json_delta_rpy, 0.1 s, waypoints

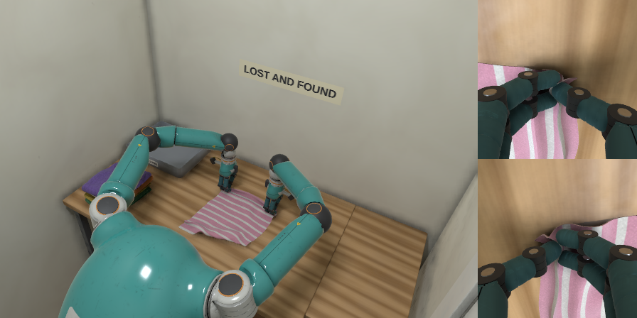R 605 -70 814, 0 0 -100, -100 3 0, 0, tips 0 -5 141, 12 7 144, -12 7 144. L 601 147 814, 1 -1 -100, 100 6 1, 0, tips 0 4 141, 12 -6 143, -12 -6 144. Base. Camera -332 -502 1885, 65 42 -63, 57 -82 4

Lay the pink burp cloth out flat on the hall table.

{"right": {"position": {"x": -2.1, "y": 0.6, "z": -2.0}, "rotation": {"roll": -0.1, "pitch": 0.3, "yaw": 0.9}, "thumb": {"thumb_x": 0.0, "thumb_y": 19.9, "thumb_z": -10.9}, "index": {"index_x": 0.0, "index_y": -16.9, "index_z": -8.0}, "middle": {"middle_x": 0.0, "middle_y": -16.9, "middle_z": -8.2}}, "left": {"position": {"x": -2.1, "y": 0.3, "z": -2.0}, "rotation": {"roll": 0.4, "pitch": 0.2, "yaw": 0.3}, "thumb": {"thumb_x": 0.0, "thumb_y": -18.4, "thumb_z": -11.1}, "index": {"index_x": 0.0, "index_y": 15.6, "index_z": -8.0}, "middle": {"middle_x": 0.0, "middle_y": 17.0, "middle_z": -8.0}}, "base": {"forward": -0.1, "left": 0.1, "turn_left": 0.0}}
